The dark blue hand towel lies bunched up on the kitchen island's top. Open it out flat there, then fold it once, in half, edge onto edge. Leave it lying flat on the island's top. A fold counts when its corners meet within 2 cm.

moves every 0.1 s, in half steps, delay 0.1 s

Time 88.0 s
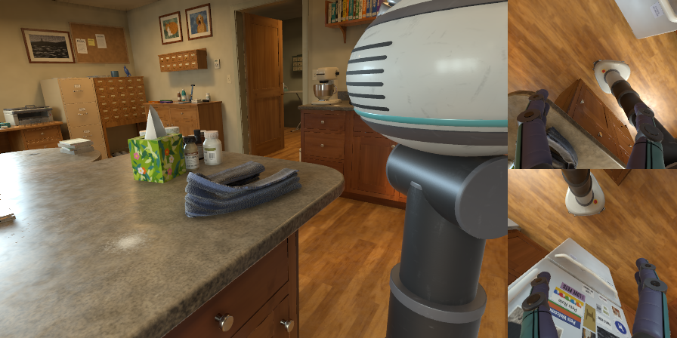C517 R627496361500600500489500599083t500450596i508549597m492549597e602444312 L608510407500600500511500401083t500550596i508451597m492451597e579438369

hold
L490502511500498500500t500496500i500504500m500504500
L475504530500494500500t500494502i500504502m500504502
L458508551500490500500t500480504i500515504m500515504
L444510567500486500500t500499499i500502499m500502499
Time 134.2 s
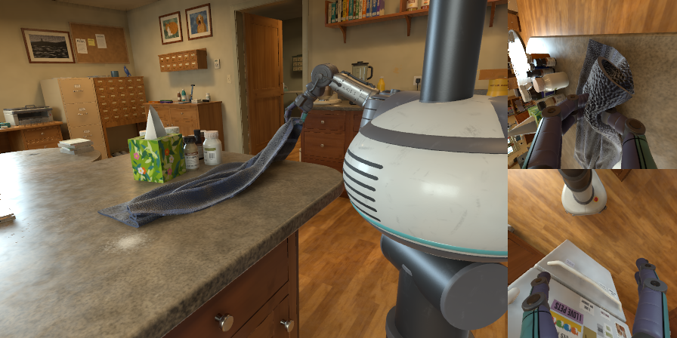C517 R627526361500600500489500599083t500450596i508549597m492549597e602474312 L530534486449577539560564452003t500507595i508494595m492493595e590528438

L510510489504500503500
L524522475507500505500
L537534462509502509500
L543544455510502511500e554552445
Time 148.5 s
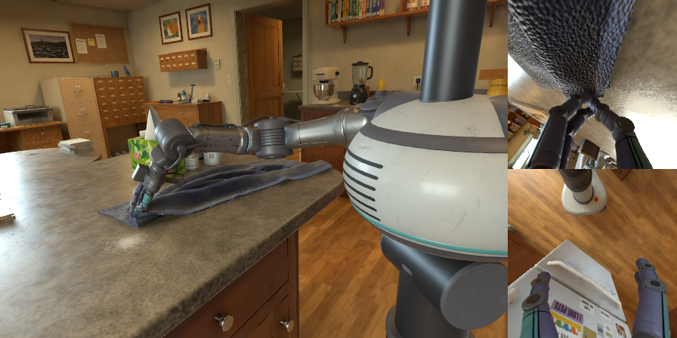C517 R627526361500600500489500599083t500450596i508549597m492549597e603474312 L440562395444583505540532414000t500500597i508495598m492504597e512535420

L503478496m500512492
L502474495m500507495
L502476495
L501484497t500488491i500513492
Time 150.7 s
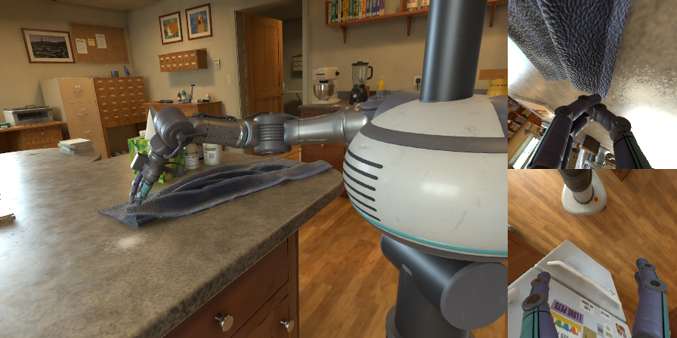C517 R627526361500600500489500599083t500450596i508549597m492549597e603474312 L440557394444583505540532414000t500495592i508503595m492506594e512532420

hold
hold
hold
hold
Lt500508503
hold
hold
hold
hold
Li500495503
hold
hold
hold
hold
Li500494502
hold
hold
Lt500507503i500494503m500493504
hold
hold
Lm500494503
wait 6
Lt500507503
hold
hold
Li500493503
hold
Lm500493504
Lt500506503
hold
L501500497504496500500t500507503i500492504m500493503
L506498495514490506500t500512503i500487504m500488503
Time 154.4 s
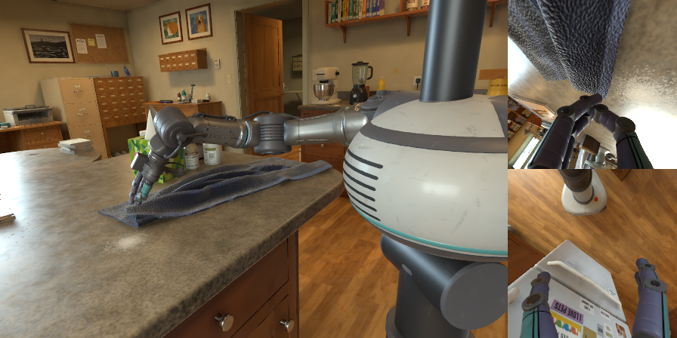C517 R627526361500600500489500599083t500450596i508549597m492549597e603474312 L440557394444583505540533414000t500496591i508504596m492505596e512532420

L512498492525480515500t500518502i500481504m500482503
L515500490537470522500t500521502i500479503m500479503
L516502488545466525500i500479504m500480504
L514506489550468525500t500510502m500488501
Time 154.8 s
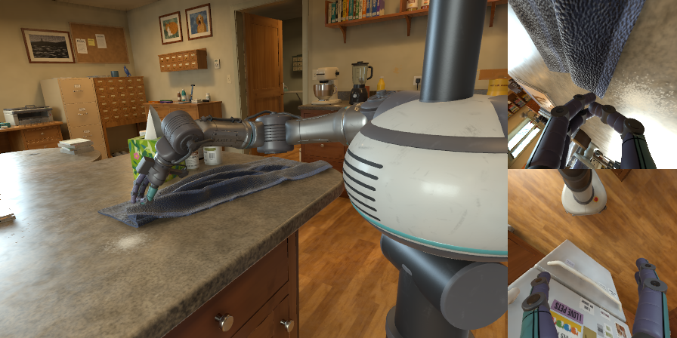C517 R627526361500600500489500599083t500450596i508549597m492549597e603474312 L443557393433573512548555432010t500511593i508490599m492491598e514532423

L514510491553470523500i500496500
L511516495555472522500t500501501i500499499
L510518497550476520500t500500501m500499499
L505514497536482514500i500500499
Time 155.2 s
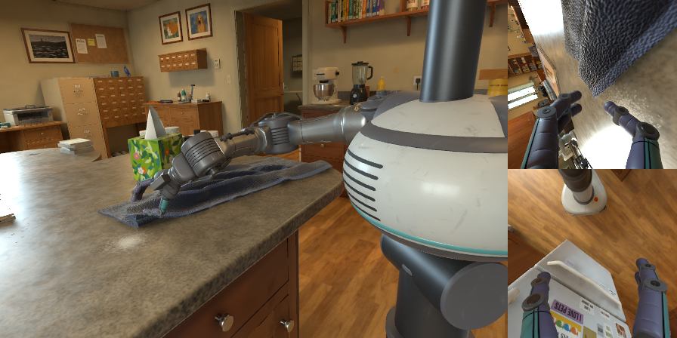C517 R627526361500600500489500599083t500450596i508549597m492549597e603474312 L445559391418554521547583470023t500518594i508483599m492484599e516534425

L503510492525488510500i500500499e492476497
L504506498517492507500t500500501e487450495
L503502505i500500499
L501502506503500501500m500500499
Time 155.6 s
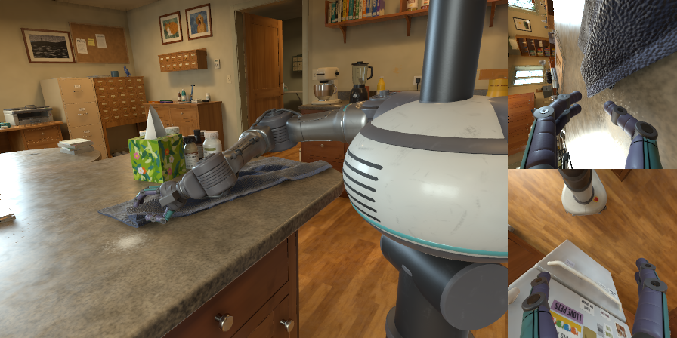C517 R627526361500600500489500599083t500450596i508549597m492549597e603474312 L446561391413544522543590489022t500517595i508484598m492484598e515528425

hold
hold
L496502500e496490497
L490506503e492480493
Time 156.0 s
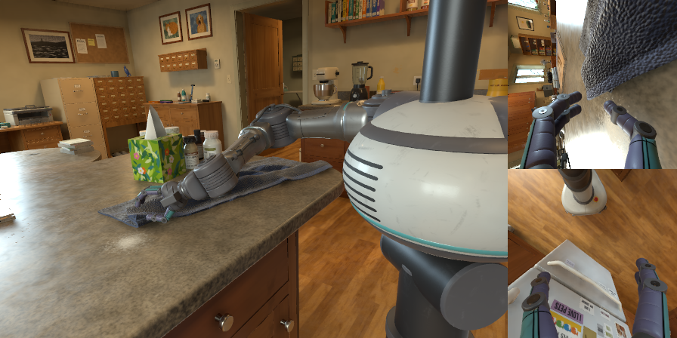C517 R627526361500600500489500599083t500450596i508549597m492549597e603474312 L446561391413544522543590489022t500517596i508484597m492484597e515527425

L485508505501500502500e491480491
L481506507e490484489
L478504506499500503500
L478500506
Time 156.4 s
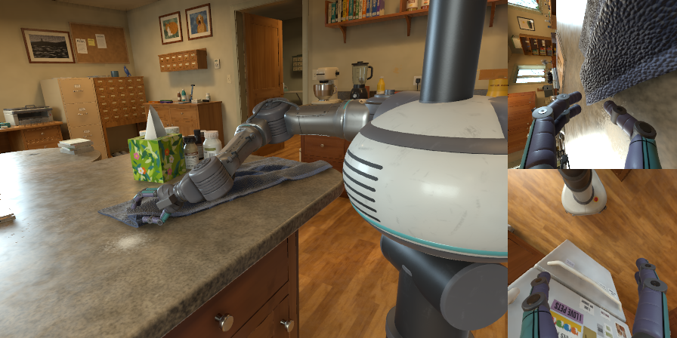C517 R627526361500600500489500599083t500450596i508549597m492549597e603474312 L442562392413543523542590490022t500517596i508484597m492484597e513524423

L483500506500500500500
L488500503
L494500501
hold
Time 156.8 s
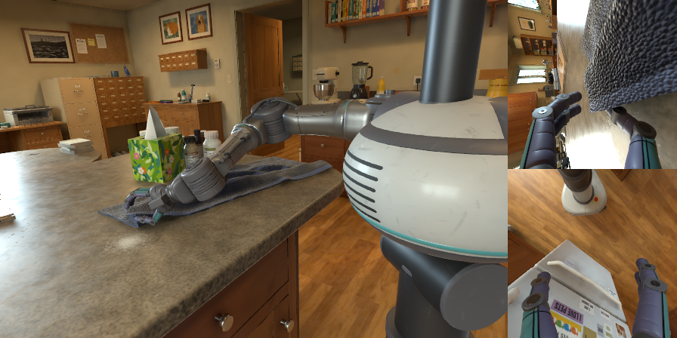C517 R627526361500600500489500599083t500450596i508549597m492549597e603474312 L439563393412543522541590489022t500517596i508484597m492484597e512524422

hold
Lt500499500i500503500m500502500
Lt500496500i500506500m500505500
Lm500505500
Lt500496501i500506500m500505500
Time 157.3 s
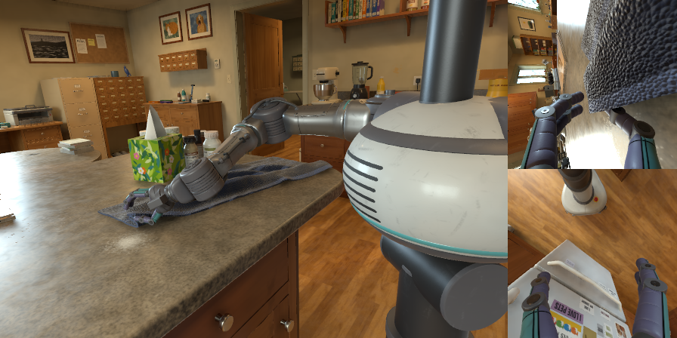C517 R627526361500600500489500599083t500450596i508549597m492549597e603474312 L439563393412543523541590489016t500515596i508488597m492487597e512524422

Lt500496501i500506500m500505500
Lt500495500i500506500m500505500
Lt500494500i500506500m500505500
Lt500494500i500506500m500505500
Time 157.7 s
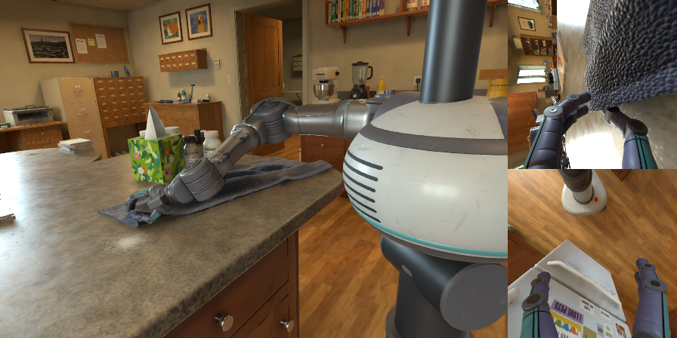C517 R627526361500600500489500599083t500450596i508549597m492549597e603474312 L439563393412543523541590489005t500510596i508494598m492493597e512524422

Lt500494500i500507499m500505500
Lt500493499i500508499m500506500
Lt500492499m500506500
Lt500496498i500506498m500506499
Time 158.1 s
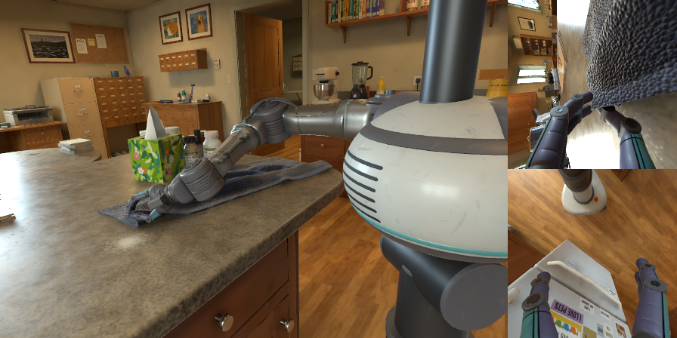C517 R627526361500600500489500599083t500450596i508549597m492549597e603474312 L439563393412543523541590489001t500508598i508496599m492496598e512524422

Lt500487494i500512495m500509496
Lt500480489i500518491m500514492
L500498500t500475484i500522487m500517489
L502488499496498495500
L504478500489494492500t500476485
L505474502487494491500
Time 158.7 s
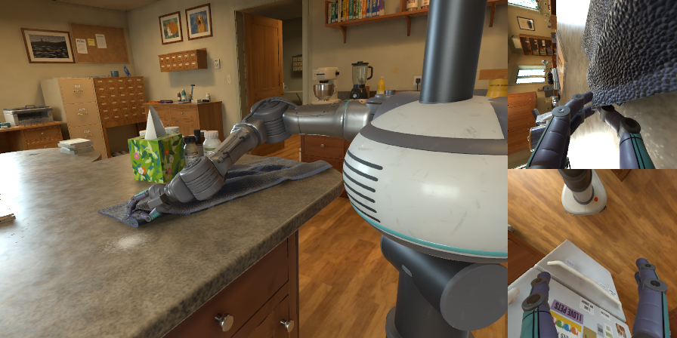C517 R627526361500600500489500599083t500450596i508549597m492549597e603474312 L439561393413545521543589488000t500507598i508496599m492499597e513523423

L504474500488494493500
L502484499
hold
hold
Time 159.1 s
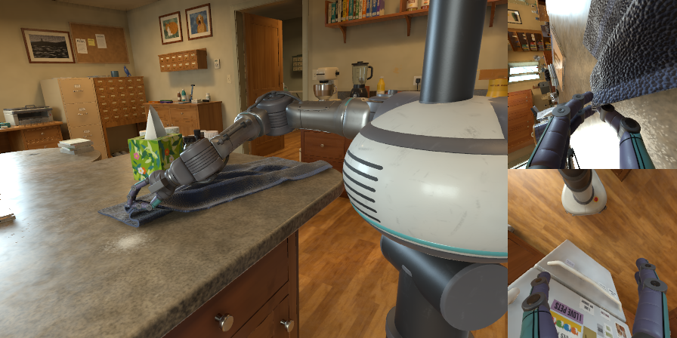C517 R627526361500600500489500599083t500450596i508549597m492549597e603474312 L440557393414550514547586483000t500507598i508496599m492499597e515521425

L494500492499492498500
L487500482499484498500
L478500473499476498500
L473502467499472498500
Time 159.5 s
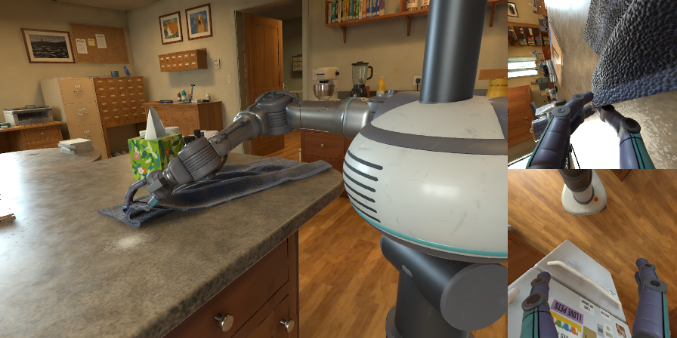C517 R627526361500600500489500599083t500450596i508549597m492549597e603474312 L438557391414551507549586487000t500507598i508496599m492499597e514520424

L469502464497468499500
L469502464497468499500
L472502465497468499500
L472502465499468498500
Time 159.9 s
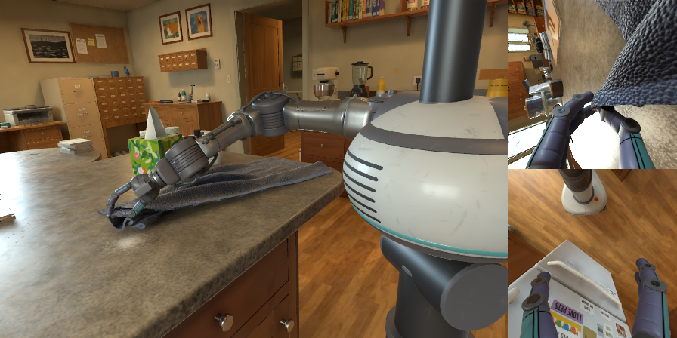C517 R627526361500600500489500599083t500450596i508549597m492549597e603474312 L432558383415551487552585497000t500507598i508496599m492499597e511520420

L474502470499474498500
L481500478497480499500
L490498489
hold
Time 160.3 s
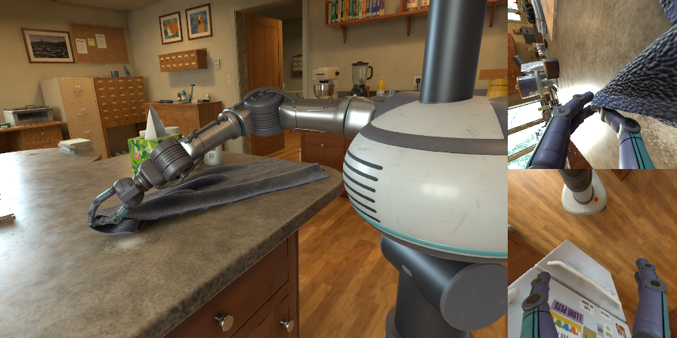C517 R627526361500600500489500599083t500450596i508549597m492549597e603474312 L427558377419552471553585505000t500507598i508496599m492499597e508518414

hold
hold
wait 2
L509482491498498496500
L521460483494496492500
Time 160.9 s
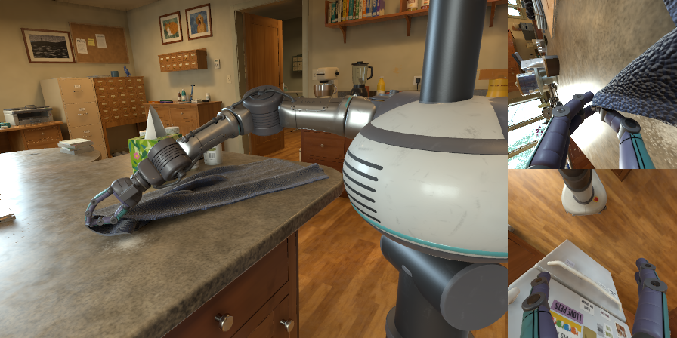C517 R627526362500600500489500599083t500450596i508549597m492549597e603474312 L428557377420552471553584505000t500507598i508496599m492499597e508517415

L530438474489494486500
L536424469487494482500
L539418466487492482500
L543422464486492480500
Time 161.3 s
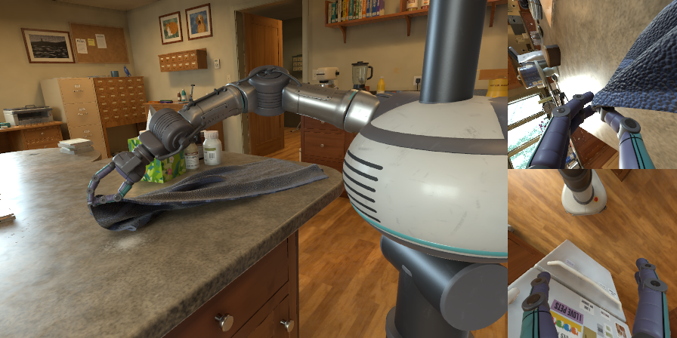C517 R627526361500600500489500599083t500450596i508549597m492549597e603474312 L435542370428558462563578501000t500507598i508496599m492499597e511506416

L551438458486492476500
L561458453487492473500
L567488450491492473500
L566514453496492473500
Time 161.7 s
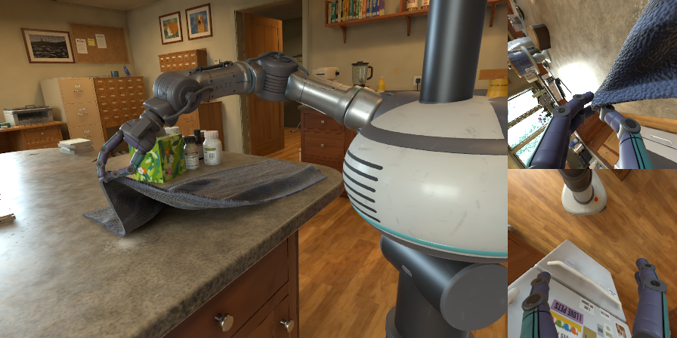C517 R627526361500600500489500599083t500450596i508549597m492549597e603474312 L448533361442567453576565498000t500507598i508496599m492499597e514500417

L560532460496494473500
L552542466498496477500m500515491
L537546480501498484500
L524548490504500489500
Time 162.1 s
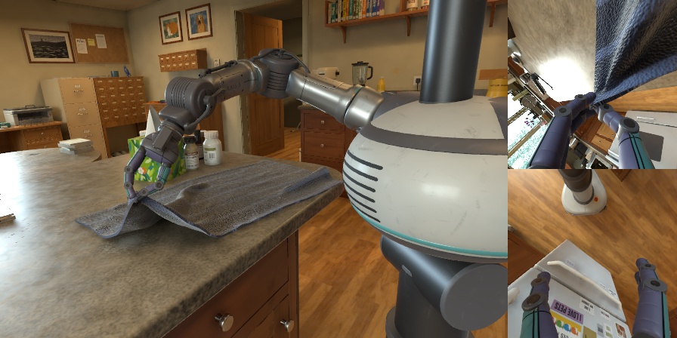C517 R627526361500600500489500599083t500450596i508549597m492549597e603474312 L459541354455574451586552500000t500505597i508498598m492500596e514500416

L515550495505500493500
L513552498505500493500e489516496
L513550498504502494500e490518498
L513550500504502494500e490522498
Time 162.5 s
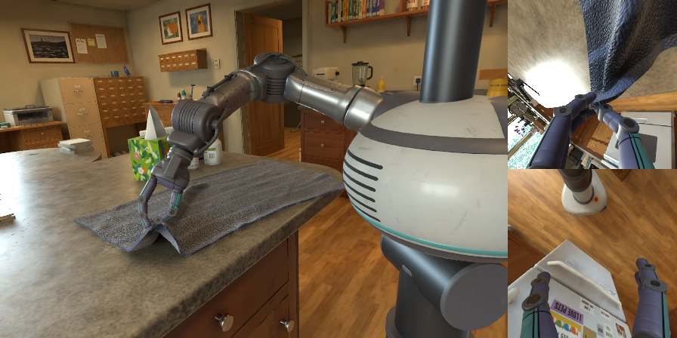C517 R627526361500600500489500599083t500450596i508549597m492549597e603474312 L462552353459578453588547501000t500505597i508499598m492501596e512502415

L513552500504502494500e490524498
L511550499504502494500e489524496
L508540498505500496500e491520495
L506530499503500496500e493520499
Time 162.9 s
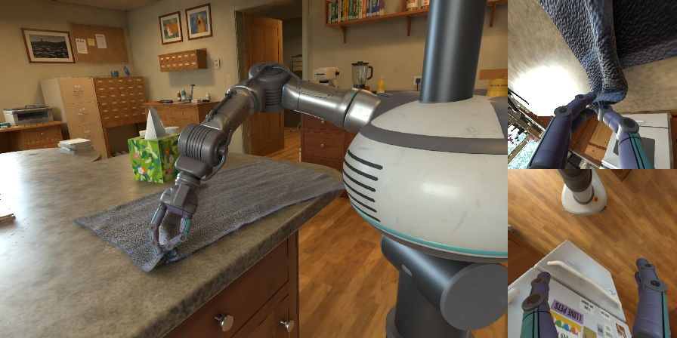C517 R627526361500600500489500599083t500450596i508549597m492549597e603474312 L464563353462581456590543502000t500505597i508499598m492500596e510507414

L504516500
hold
hold
hold
L495498489495492509500
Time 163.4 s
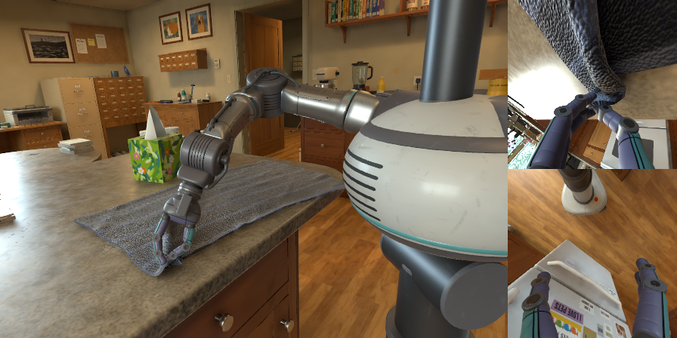C517 R627526361500600500489500599083t500450596i508549597m492549597e603474312 L465565353463582456591542502000t500505597i508499598m492500596e509509415

L491496478490484520500
L490496474487482524500
L490496476489484523500t500479487i500518489m500513492
L493496486492490515500t500487492i500510494m500506496
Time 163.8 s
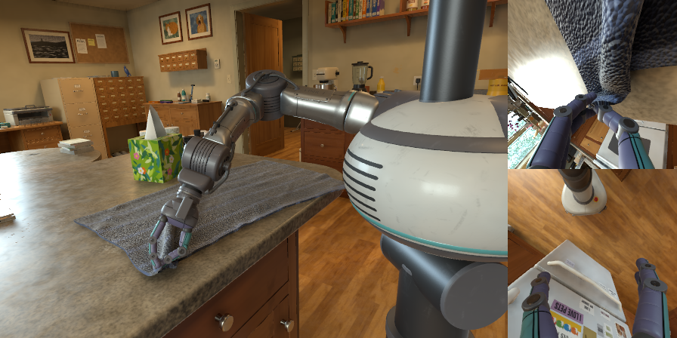C517 R627526361500600500489500599083t500450596i508549597m492549597e603474312 L463564349457573447583555508000t500505597i508499598m492501596e509511414

L497498495t500503498i500493498m500491500
Lt500515499i500482498m500481500
Lt500518500i500480499m500479501
Lt500514500
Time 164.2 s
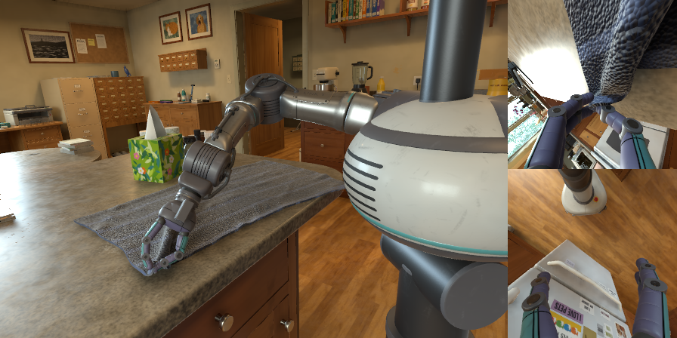C517 R627526361500600500489500599083t500450596i508549597m492549597e603474312 L462564347455570444581559509012t500512596i508490597m492489596e509512414

Lt500506500i500493500m500493500
Lt500501500i500498500m500498500
L500498500t500501500i500498500m500498500
L501486502t500502500i500498500m500498500
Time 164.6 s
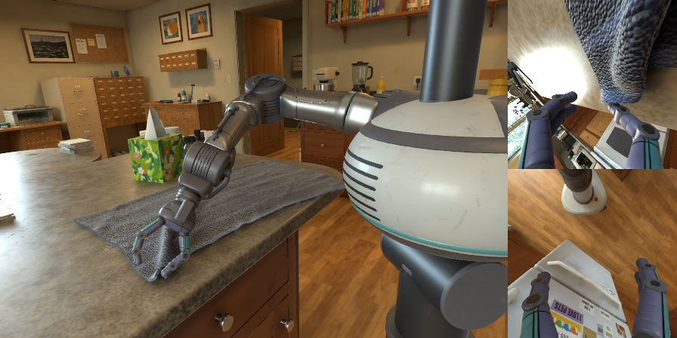C517 R627526361500600500489500599083t500450596i508549597m492549597e603474312 L462564347455570444581559509031t500522596i508479596m492479597e509512414

L502472504
L505458506
L506450508
L504450513504500498500
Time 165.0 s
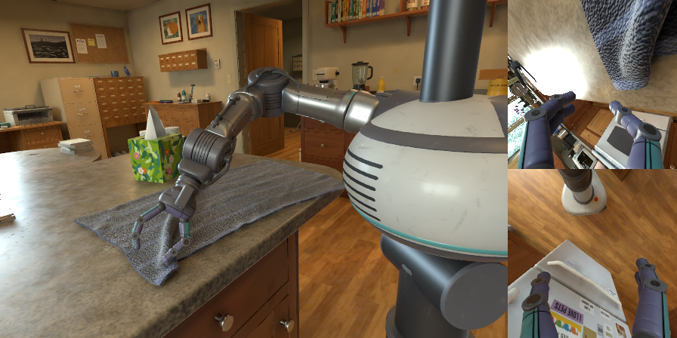C517 R627526361500600500489500599083t500450596i508549597m492549597e603474312 L463556349455570444581558509034t500523596i508478596m492478597e511507416

L500456518508500494500
L496470524516500488500
L492482526521500483500
L493490523521500483500
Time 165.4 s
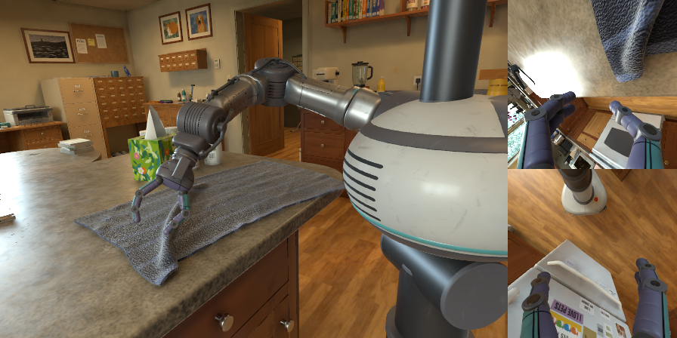C517 R627526361500600500489500599083t500450596i508549597m492549597e603474312 L463549354461579452585551514035t500523596i508478596m492478597e513503417

L495494518516498488500
L496496511508498494500
hold
hold
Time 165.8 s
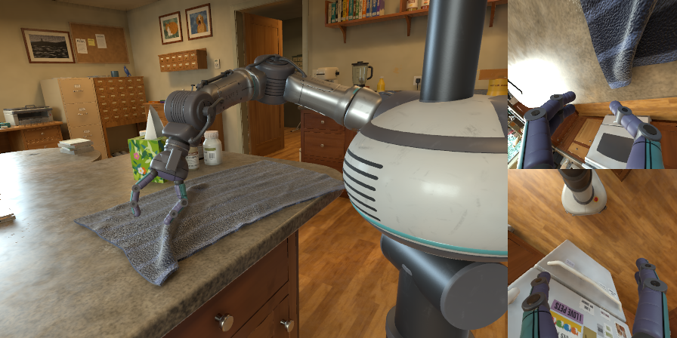C517 R627526361500600500489500599083t500450596i508549597m492549597e603474312 L462548356467584457588544519035t500523596i508478596m492477597e512502416

hold
L509500522504500498500
L516502548508498498500
L524502573513498498500
L529504588516496497500
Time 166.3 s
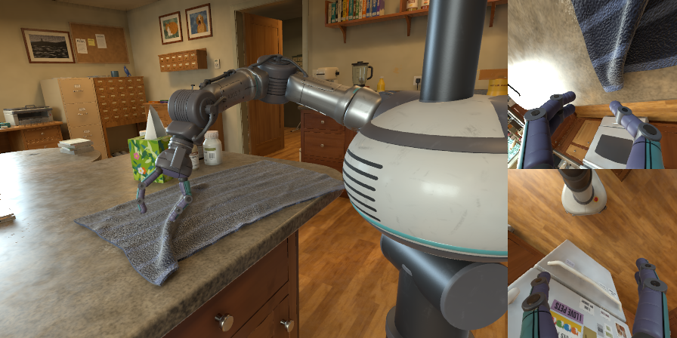C517 R627526361500600500489500599083t500450596i508549597m492549597e603474312 L464549363468586460588543521035t500523596i508478596m492477597e517502422

L531504596518496496500
L532506598518496496500
L534504597518496496500
L534504597518496496500
